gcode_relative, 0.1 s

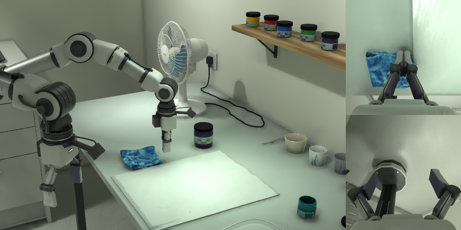R 680 -248 239, 0 -1 -100, 0 -100 1, 96. L 677 403 53, -3 3 -100, 61 -79 -4, 0. Camera 1234 -1062 806, -32 87 -37, 94 33 -2

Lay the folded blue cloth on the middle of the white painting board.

T2 G91 G1 X-3.3 Y-0.8 Z1.8 A0.0 B0.1 C6.0 S15.0
